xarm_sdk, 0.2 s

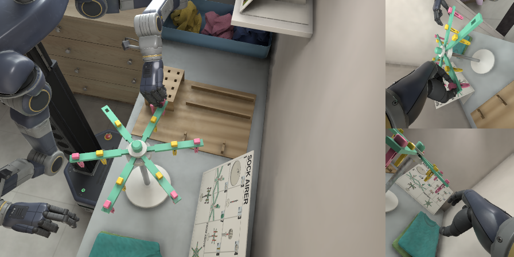R 254 -476 1055, 59 -2 -81, 79 21 57, 70, tips 15 4 125, 24 89 126, 6 89 125, -10 40 66, -21 39 60. L 405 -48 1116, 45 -6 -89, 12 99 -1, 8, tips 16 -28 124, 16 -60 126, 6 -44 68, -10 -41 61, -21 -41 55. Base. Camera 623 -575 1893, -10 50 -86, 97 25 3
right.set_servo_cartesian([254.3, -476.1, 1054.8, 144.9, 8.1, 99.1])
right.set_gripper_position(622)
right.move_thumb(14.9, 3.9, 124.6)
right.move_index(23.8, 89.2, 125.5)
right.move_middle(6.3, 89.1, 125.4)
right.move_ring(-9.8, 40.4, 66.3)
right.move_little(-20.9, 38.7, 59.9)
left.set_servo_cartesian([404.7, -47.8, 1116.1, -179.5, 27.0, 173.6])
left.set_gripper_position(73)
left.move_thumb(16.0, -28.5, 124.4)
left.move_index(16.0, -59.9, 125.9)
left.move_middle(6.3, -43.6, 68.0)
left.move_ring(-9.6, -41.4, 60.8)
left.move_little(-21.1, -40.6, 55.1)
base.move(0.0, 0.0, 0.0)

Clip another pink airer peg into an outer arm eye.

right.set_servo_cartesian([254.3, -476.2, 1054.8, 144.9, 8.1, 99.1])
right.set_gripper_position(626)
right.move_index(23.9, 89.3, 125.5)
right.move_middle(6.3, 89.2, 125.5)
right.move_ring(-9.8, 40.5, 66.3)
right.move_little(-20.8, 38.7, 59.9)
left.set_servo_cartesian([404.6, -48.2, 1113.3, -179.4, 27.0, 173.6])
left.set_gripper_position(0)
left.move_thumb(16.0, -32.5, 123.5)
left.move_index(16.5, -55.7, 124.8)
left.move_middle(6.2, -43.5, 68.6)
left.move_ring(-9.7, -41.4, 60.7)
left.move_little(-21.0, -40.5, 55.1)
base.move(-0.1, 0.0, 0.0)
